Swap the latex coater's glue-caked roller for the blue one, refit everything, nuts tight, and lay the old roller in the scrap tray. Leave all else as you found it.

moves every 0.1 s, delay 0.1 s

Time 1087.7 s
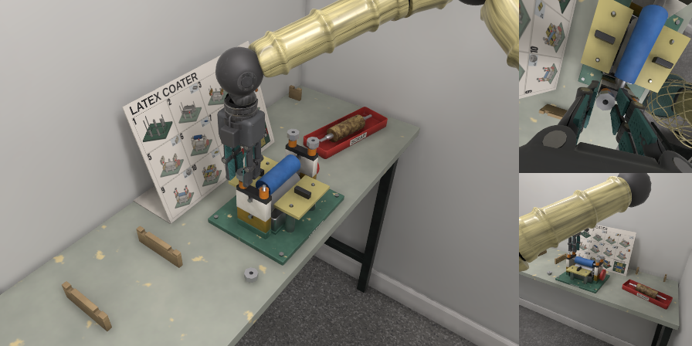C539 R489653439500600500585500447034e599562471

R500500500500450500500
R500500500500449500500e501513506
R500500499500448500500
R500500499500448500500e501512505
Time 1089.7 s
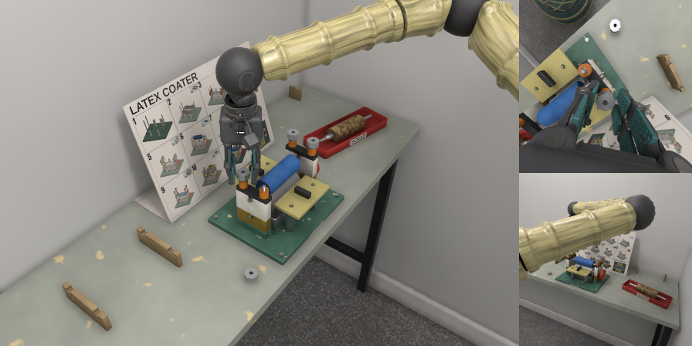C539 R489653439500600500400500491033e601581479

R500500499500448500500
R500500500500450500500e500508502
R500500500500466500500
R500500499
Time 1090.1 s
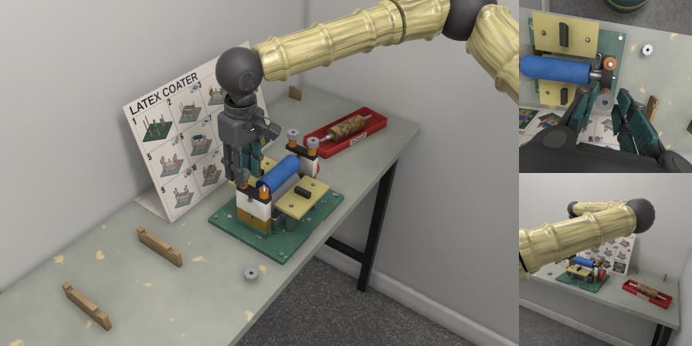C539 R489653439500600500435500424033e601584480

R500499499500498500500
hold
R500499500500500500466
R500500500500501500500
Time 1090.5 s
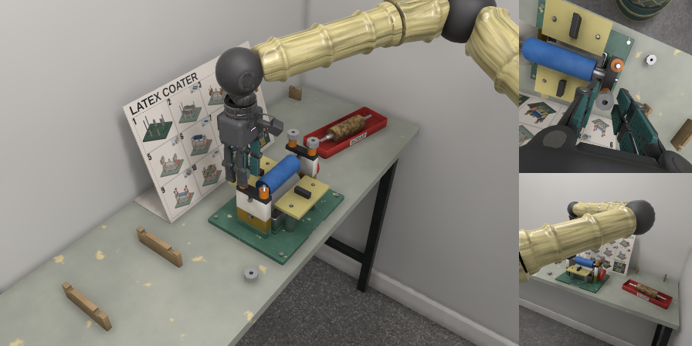C539 R489653439500600500444500417033e601584480

R500500499500504500500
R499500498500520500500
R499500498500539500500e500496499
R499500498500549500500
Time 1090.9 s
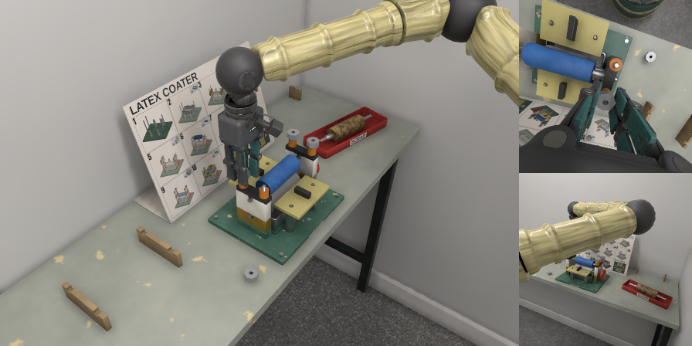C539 R489653439500600500439500421024e601583480

R499500498501552500500e499494498
R499500498501552500500
R499500498500552500500e499494498
R499500498500552500500
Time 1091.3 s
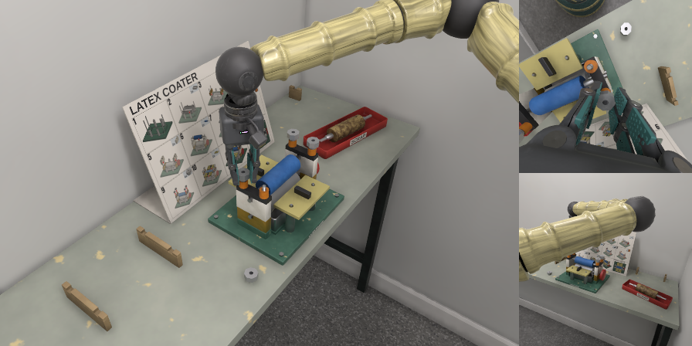C539 R489653439500600500401500490024e601581479

R499500498500552500500e499494498
R499500498500552500500
R499500498501552500500e499494498
R499500498501552500500
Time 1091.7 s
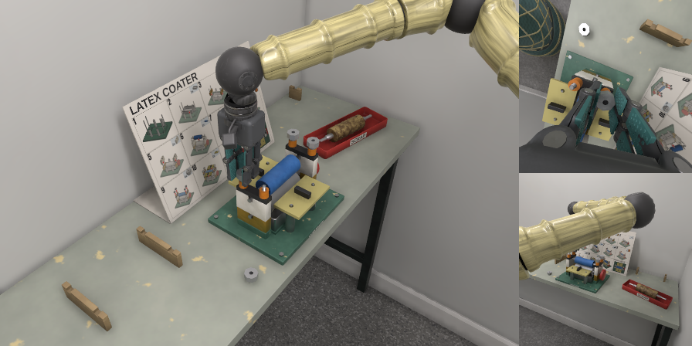C539 R489653439500600500416501554024e601578478

R499500498500553501500e500493498
R499500498500553501500
R499500498501552500500e499492497
R499500498501552500500
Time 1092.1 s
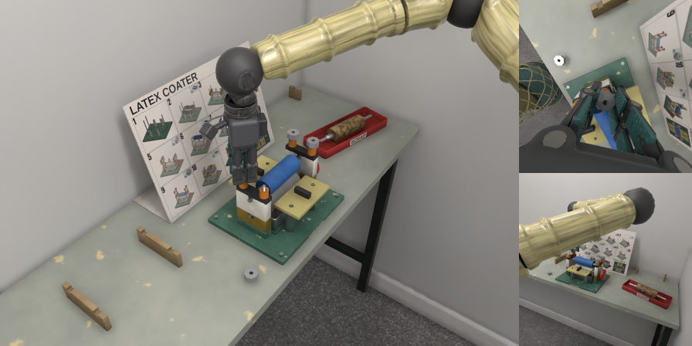C539 R489653439500600500488500599024e601575477

R500500499501552500500e500492497
R500500499501552501500
R500500499501552500500e498491496
R499500499500552500500
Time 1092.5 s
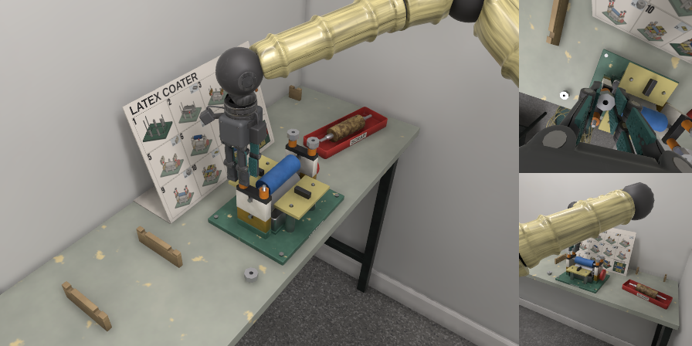C539 R489653439500600499553500585024e601571476

R499500499500552500500e499490496
R500500499500552500500
R500500499500552500500e499489495
R500500499501552500500e498490495
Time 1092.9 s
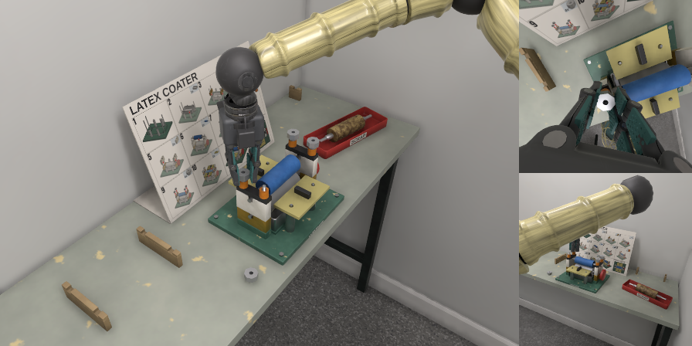C539 R489653439500600500599500514024e600566474

R500500499501553500500
R500499499500540500500e499491496
R500499499500520500500
hold
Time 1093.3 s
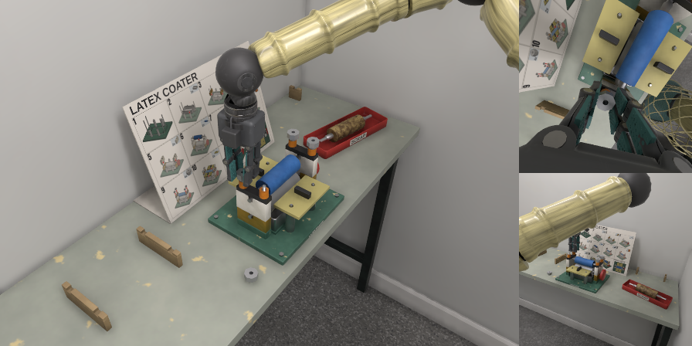C539 R489653439500600500586500449025e599562472

hold
R500499499500503500514
R500499499500503500509
hold
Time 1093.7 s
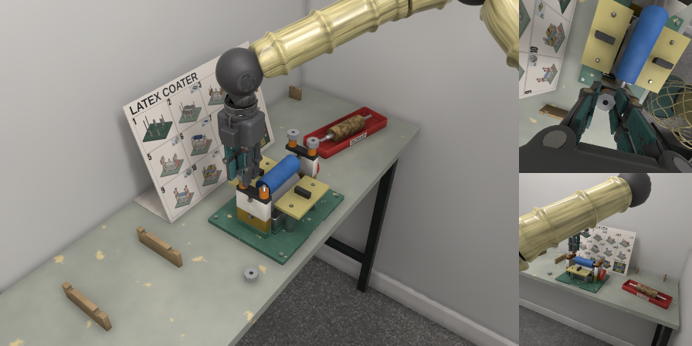C539 R489653439500600500584500446025e599562472

hold
R499497499500500500500
R500483499500497500500
R501472495500492500500
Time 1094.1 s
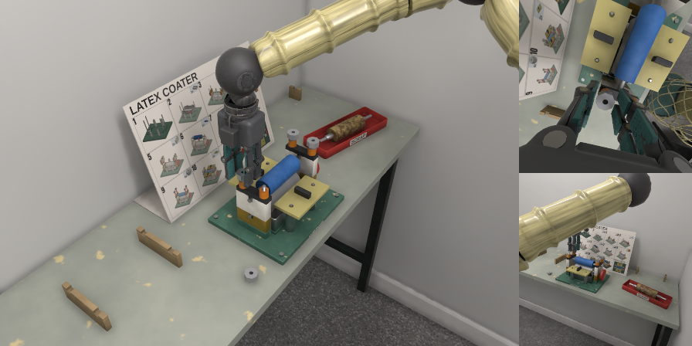C539 R488653439500600500583500444034e599562471

R502476481500481500500e502495498
R503489466500471500500e495500498
R505502455500466500500e489501496
R506510449500465500500e485501495
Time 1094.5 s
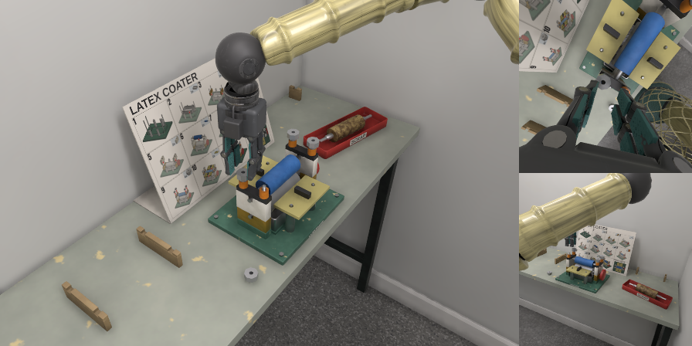C539 R489644431500600500595500468034e600559470

R507521449500466500500e480506495
R505531455499466499500e477511496
R504542465499466499500e476518498
R503550474499466500500e477523500
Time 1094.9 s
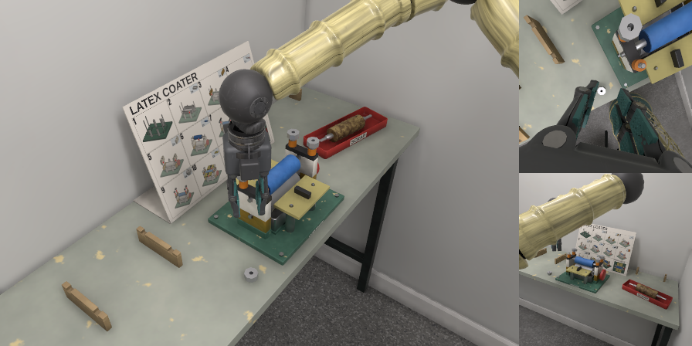C539 R492650412500600501599500513034e592561468

R503554483499465500500e479526501
R501552489500466500500e482529503
R500543494500471500500
R500530498499478500500
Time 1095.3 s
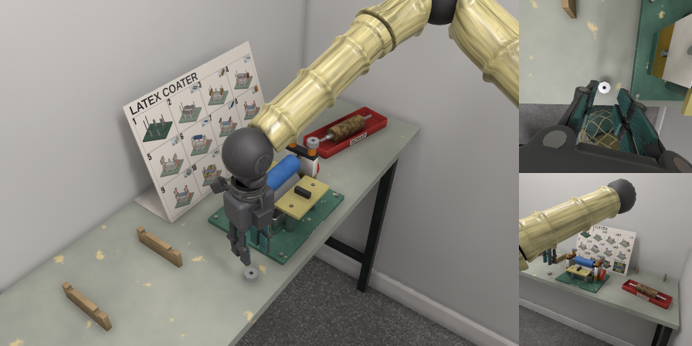C539 R493671403501600500579499561034e582572468

R501514500499489501500
R501504500500497501500
hold
hold
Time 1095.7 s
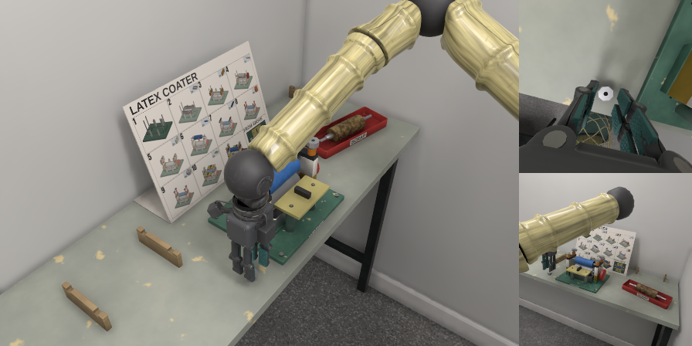C539 R493682402500600500561500580034e580576469

R500500500
hold
R501500500
hold
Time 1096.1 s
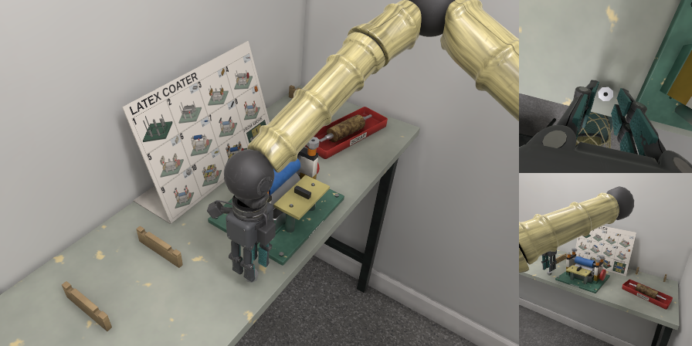C539 R493682402500600500561500580034e580576469

R500500500
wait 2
R500501500500500500503
R500509500
R500518500
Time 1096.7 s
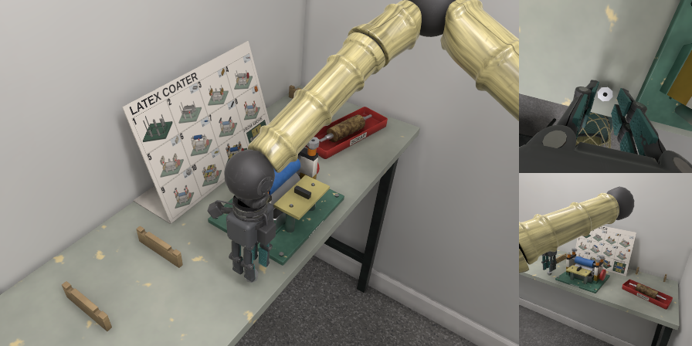C539 R493683402500600500561500579037e580576469

R500519499e494510500
R501514499e497508501
R501508500e499505501
hold
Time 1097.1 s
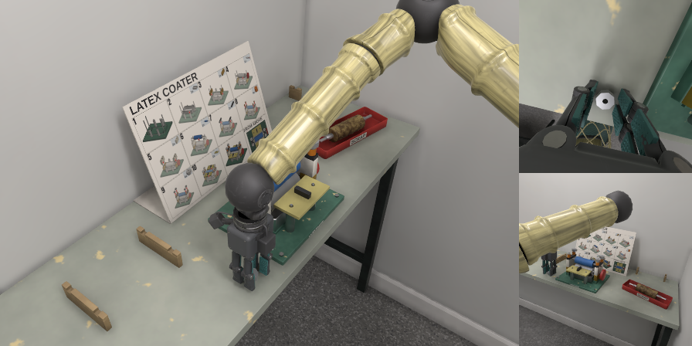C539 R493690402500600500561500580037e578579469

hold
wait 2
R500500499500500500462
hold
hold
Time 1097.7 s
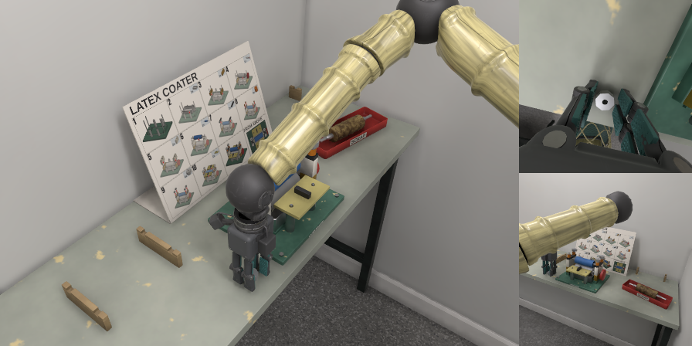C539 R493691402500600500561500579035e578580469

R500499500
R500497500500498500500
R500486500500490500500
R500474500500480500500e509491502
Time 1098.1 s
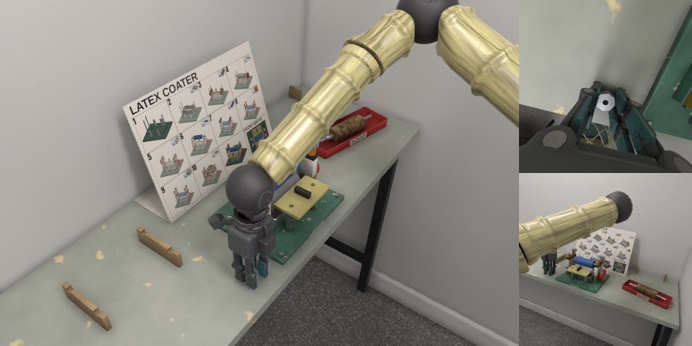C539 R493690402500600500560500580024e578580469

R500467500500467500500e511491503
R500467500500456499500e510493503
R500467502500452499500e511499505
R500467503500452500500e513502507
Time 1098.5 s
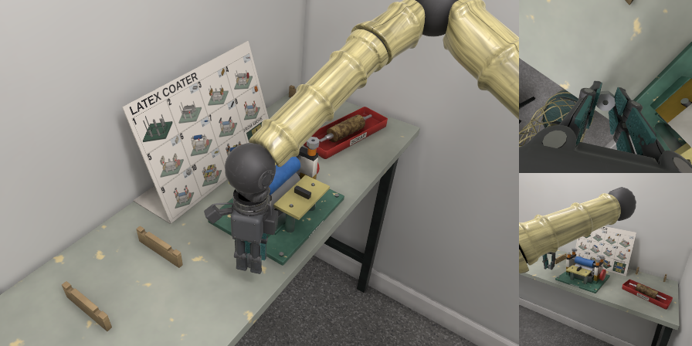C539 R493678402500600500517500598024e582576470

R501468504500452500500e512501506
R501468505501451500500e512498505
R501468506501451499500e511497504
R502469508500451499500e512496504
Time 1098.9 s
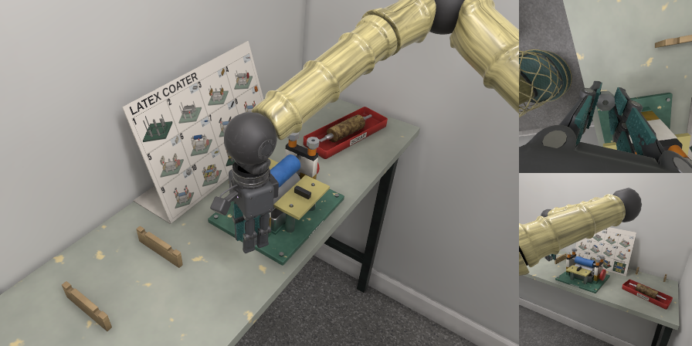C539 R493663404499600500447500585024e588576473

R503470511500451499500e513498505
R503471514500452500500e514501506
R504473516500453500500e515502506
R504477520500454500500e516503507
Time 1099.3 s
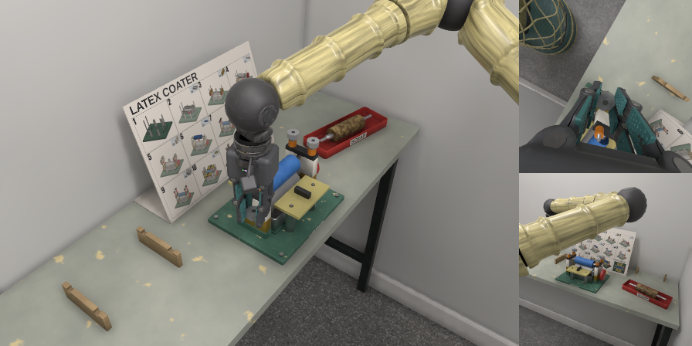C539 R495650409500600500404500528024e594576475

R505481523500454500500e517506508
R506487525500454499500e517507508
R506492527501454499500e517509508
R506495526501454500500e517510508
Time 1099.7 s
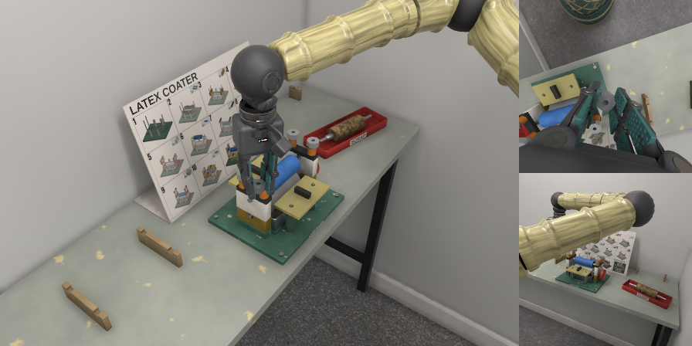C539 R497642419500600499408500460024e601578478

R505499522500454500500e514511507
R505504518500452500500e511511506
R503514512500452500500e505512504
R501520506500455500500e503513504
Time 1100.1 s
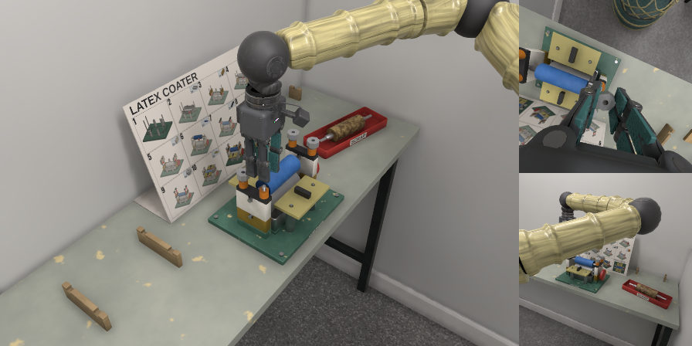C539 R499642429500600500456500410024e608583481

R501519502501472500500e499511502
R501516500500490500500
R500512499
R500509499500500500500
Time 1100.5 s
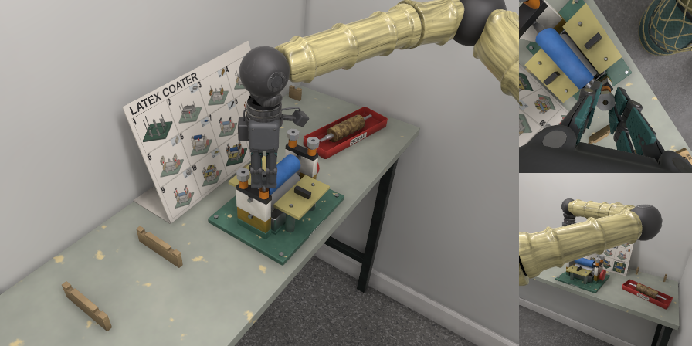C539 R500650431500600500497500400024e608587483

R500505499
hold
hold
R499501499500522500500
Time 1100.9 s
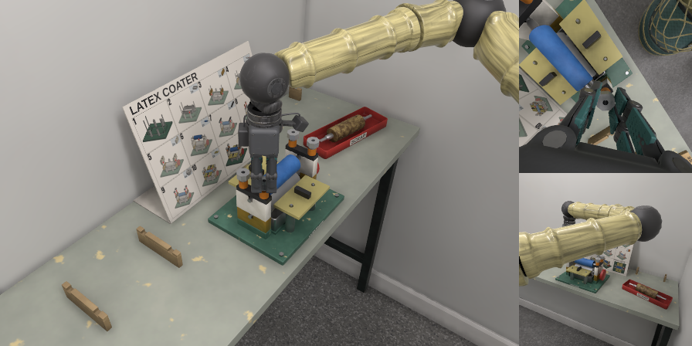C539 R500652431500600500497500400024e608588483

R499501499501543500500e501497500
R499501499501551500500
R500501499500552500500e500496499
R500501499501553500500
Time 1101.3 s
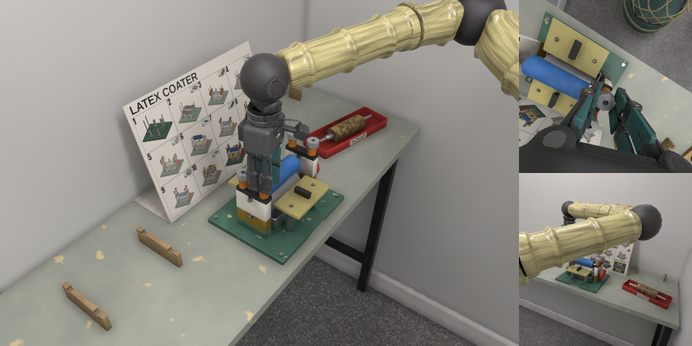C539 R500652431500600500450500414024e608586482

R500501499501553500500e500496499
R499501499500552500500
R499501499500552500500e499496499
R500501500501553500500
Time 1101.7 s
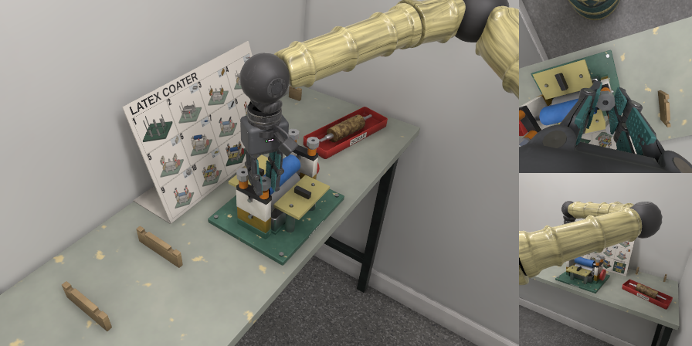C539 R500652431500600499403500474024e608584482

R500501500501553500500e500495499
R500501500501552500500
R500501500500552500500e499495498
R500501500500552500500
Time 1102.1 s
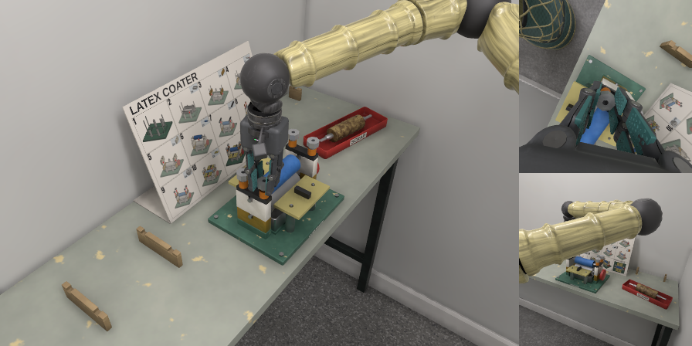C539 R500652431500600500413500549024e608582481

R500501500501552500500e499494498
R500501500501552500500
R500501500500552500500e499495498
R500501500500552500500
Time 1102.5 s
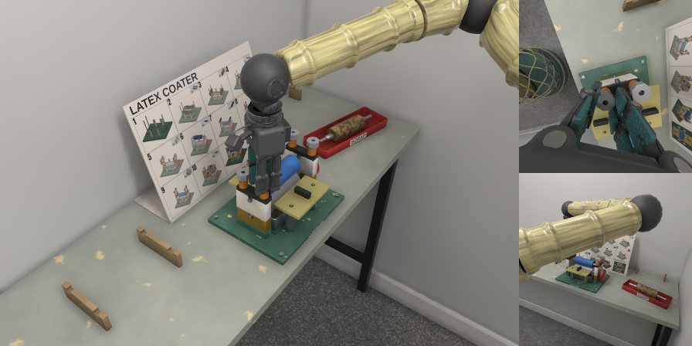C539 R500652431500600500464500593024e608579480

R500501500501552500500e499494498
R500501500501552500500
R500501500500552500500e499494498
R500501500500552500500
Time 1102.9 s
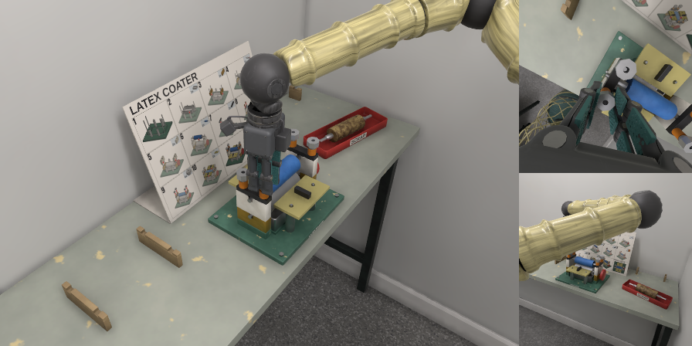C539 R500652431500600500540500592024e608576480

R500501500500552500500e499493497
R500501500501552500500
R500501500500552500500e499493497
R500501500500552500500e499494498
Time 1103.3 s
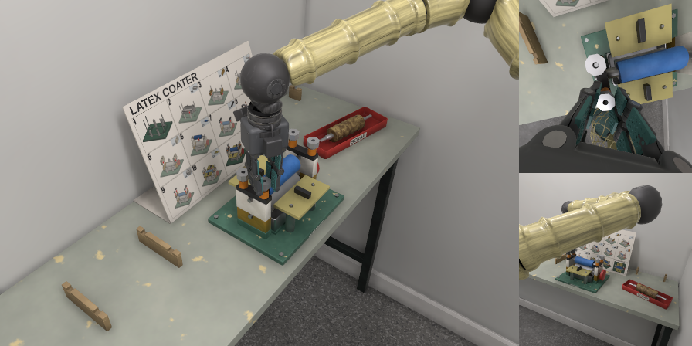C539 R500652430500600500596500528024e608573478

R500501500500551500500
R500501500500551500500e499491496
R500501500501542500500
R500501500500522500500
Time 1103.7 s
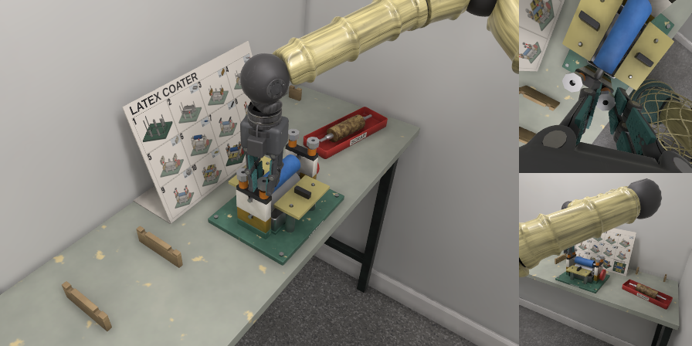C539 R500652430500600500588500453024e608569477

R500501500500506500500
hold
hold
R500501500500498500514
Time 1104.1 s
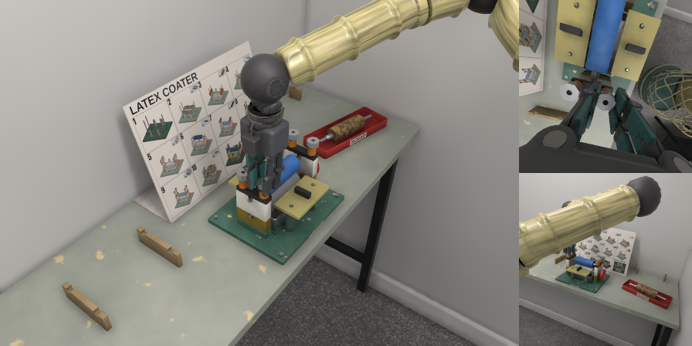C539 R500652430500600499577500437024e608568476

R500501500501494500509e500504502
R500501500501477500500
R500501500500458500500e500509503
R500501500500449500500
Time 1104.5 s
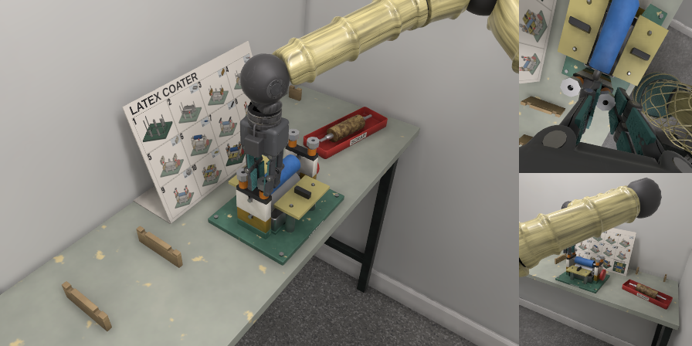C539 R500652430500600500590500456024e608569477

R500500500500448500500e501510504
R500499499500449500500
R499500499500449500500e499509503
R499499499500449500500
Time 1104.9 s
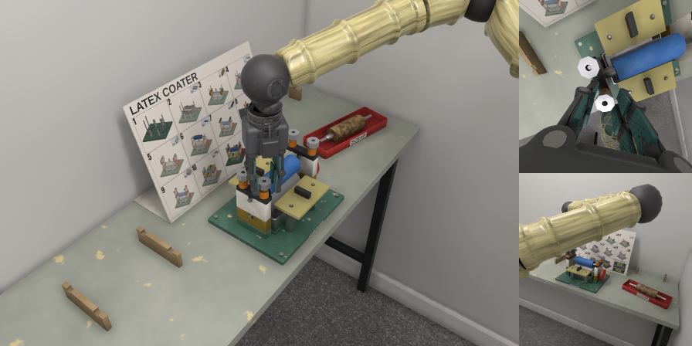C539 R500652431500600500595500531033e608573478

R500500499500449500500e499508502
R500499499500449500500
R500500499501449500500e499508502
R500500500501449500500
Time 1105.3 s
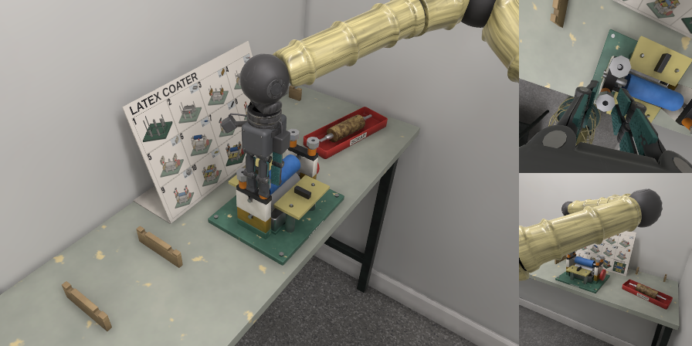C539 R500652431500600499555501584033e608576479

R500500500500449500500e501509503
R500499500500449500500
R500500499500449499500e499507502
R500500499500449499500
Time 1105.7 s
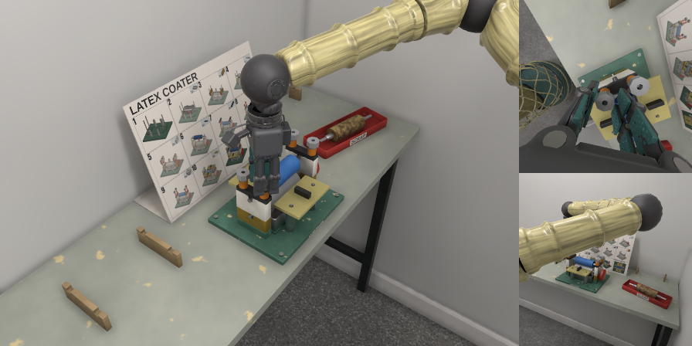C539 R500652431500600500481500598033e608579480

R500500499500450500500e501507502
R501499500500450500500
R501500500500449500500e500508502
R499499499500449500500
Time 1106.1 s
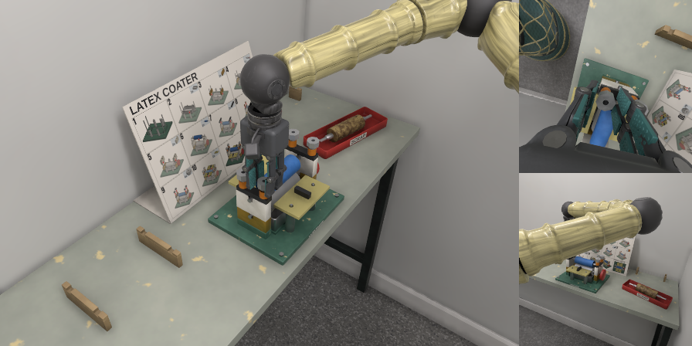C539 R500652431500600500414500550033e608582481

R499500499500449500500e499505501
R500500499500449500500
R501500499500449500500e499507501
R500499499500449500500
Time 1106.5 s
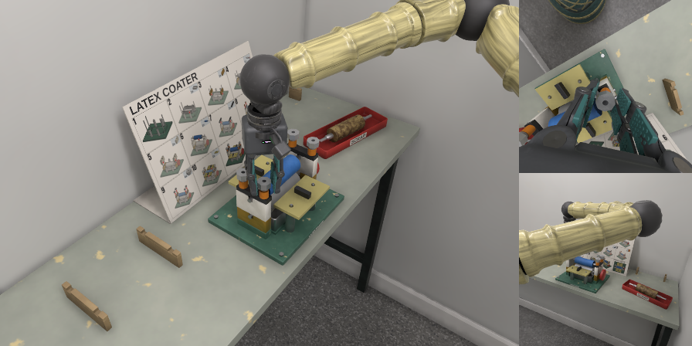C539 R500653431500600500401500485033e608584482

R500500500500449500500e500505501
R500499500500449500500
R500499499500449500500e499506501
R500499499500449500500
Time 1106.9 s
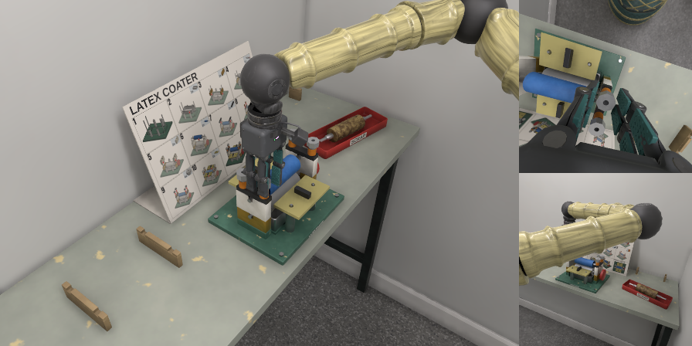C539 R500652431500600500447500415033e608586482

R500501500500450499500e499506501
R500500500500459499500
R500500499500479500500
R500499499
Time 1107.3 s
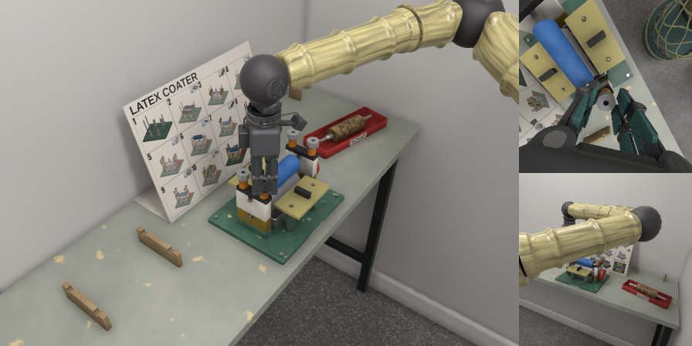C539 R500652431500600500509500400033e608588483

R500499499500500500500
hold
R500500500500501500466
R500500500500502500500
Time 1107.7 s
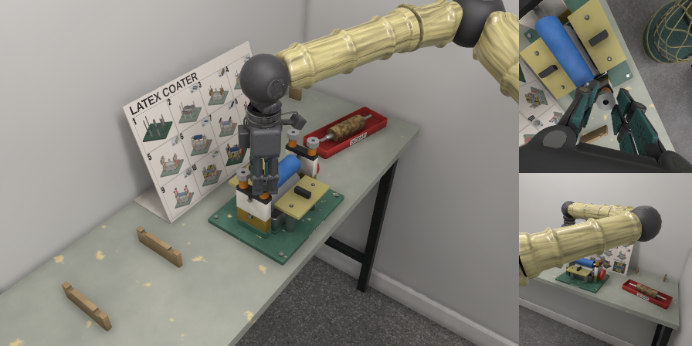C539 R500652431500600500510500401033e608588483

R500500499500512500500
R500500500500531500500e500500500
R500500500500545500500
R500500500500551500500e500496499
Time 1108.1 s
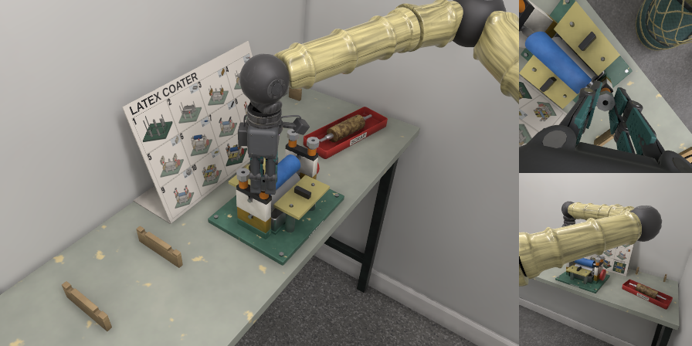C539 R500652431500600500479500402025e608588483

R500500500501551500500
R500500500501551500500e500496499
R500500500500551500500
R500500500501551500500e500495499
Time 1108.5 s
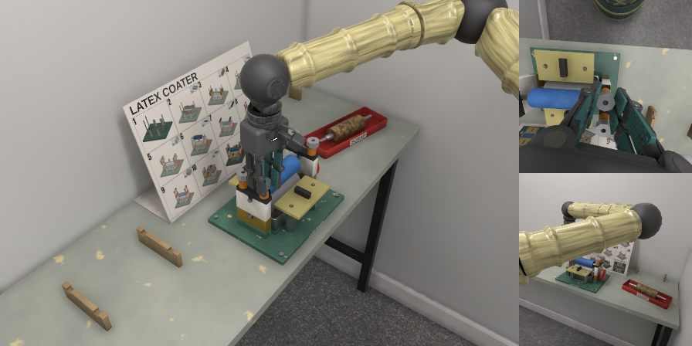C539 R500652431500600499417500444025e608586482

R500500500501551500500
R500500500501551500500e500495499
R500500500501551500500
R500500500500551500500e500496499
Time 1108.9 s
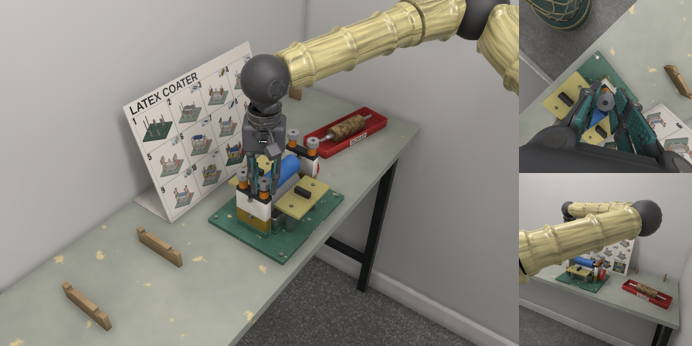C539 R500652431500600500400500508025e608584482

R500500500501551500500
R500500500501551500500e499494498
R500500500500551500500
R500500500501551500500e499494498
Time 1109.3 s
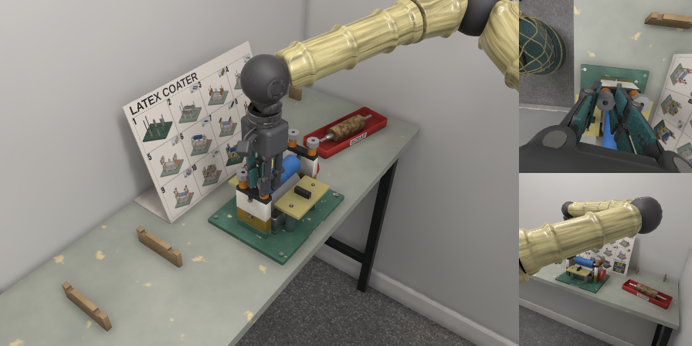C539 R500652431500600499441500581025e608581481

R500500500501550500500
R500500500500551500500e499494498
R500500500501551500500
R500500500501551500500e499494498
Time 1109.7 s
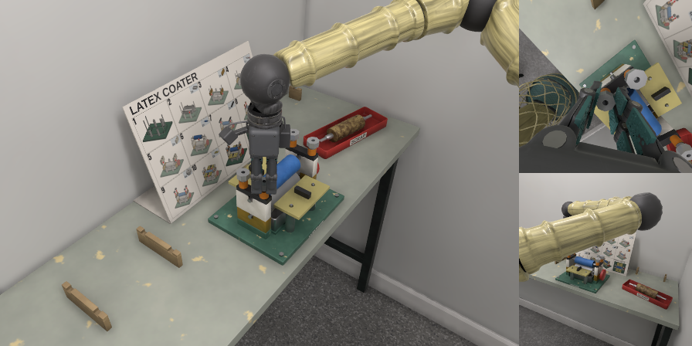C539 R500652431500600499504501600025e608578480

R500499500500551500500
R500499500500551500500e500494498
R500499500501551500500
R500499500500551500500e499492497
